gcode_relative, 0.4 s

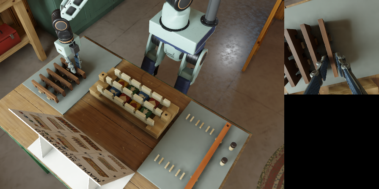R 482 -264 59, 0 0 -100, -100 -1 0, 26. Base. Camera 935 483 999, -46 -34 -82, -61 79 1

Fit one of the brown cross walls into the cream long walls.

G91 G1 X0.4 Y-0.3 Z-3.2 A0.0 B0.0 C-0.3 S25.6
